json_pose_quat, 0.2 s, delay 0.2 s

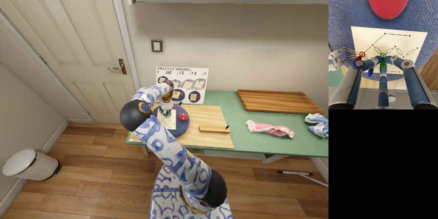R 506 135 895, 0 0 -100, -87 50 0, 8, tips 0 -12 147, 11 6 146, -10 6 147. Base. Head 0 50. Camera 17 151 1539, 64 0 -77, 0 -100 0
{"arm": {"position": [0.506, 0.135, 0.895], "rotation": [0.001, -0.501, 0.865, 0.000], "gripper": 0.008, "thumb": [0.000, -0.012, 0.147], "index": [0.011, 0.006, 0.146], "middle": [-0.010, 0.006, 0.147]}, "base": [0.000, 0.000, 0.000], "head": [-0.001, 0.878]}

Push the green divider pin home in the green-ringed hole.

{"arm": {"gripper": 0.000, "thumb": [0.000, -0.006, 0.144], "index": [0.006, 0.003, 0.144], "middle": [-0.004, 0.002, 0.144]}, "head": [-0.004, 0.879]}
